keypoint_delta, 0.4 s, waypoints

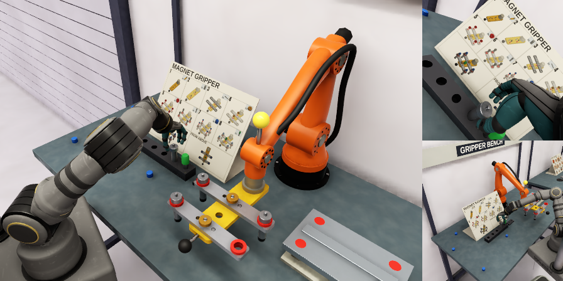R -117 680 892, -1 100 0, 63 1 78, 46, tips 13 10 104, 18 69 105, 3 68 105. Base. Camera 782, 1 60 80, 100 -1 0

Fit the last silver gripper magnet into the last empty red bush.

R499512501497500496503500503t500500500m500500500 B500500500
